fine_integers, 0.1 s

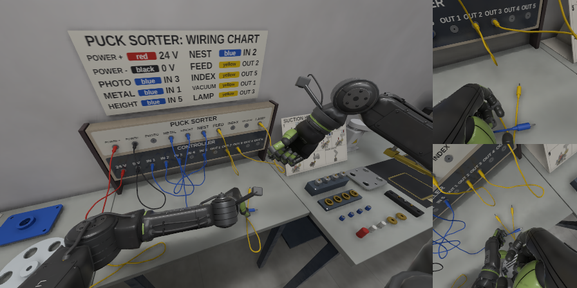R 373 -260 328, -1 86 -52, 40 -47 -79, 13, tips 17 27 107, 17 67 108, 7 44 74, -10 40 66, -21 39 60. L 395 -235 63, -10 -52 -85, -99 8 7, 14, tips 17 -26 106, 17 -67 108, 7 -44 74, -10 -40 66, -21 -39 59. Base. Head -17 36. Camera 106 -31 609, 77 -24 -59, -29 -96 0
37280,-26029,32780,-20766,-4392,-2363,1342,1682,2684,10685,1725,6679,10776,654,4373,7383,-971,3995,6614,-2136,3921,5969,39528,-23480,6329,18200,-19370,4420,1411,1708,-2643,10650,1726,-6749,10797,659,-4358,7373,-959,-4015,6593,-2113,-3921,5933,0,0,0,-2973,6267

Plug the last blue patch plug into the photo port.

35268,-29414,33000,-20453,-4196,-1978,1374,1680,2678,10684,1712,6718,10776,654,4376,7394,-975,3995,6626,-2132,3951,5919,40397,-25208,4210,17654,-20151,4922,1412,1714,-2642,10598,1718,-6779,10817,660,-4359,7384,-966,-4034,6528,-2083,-3903,5887,6,0,0,-2966,6267
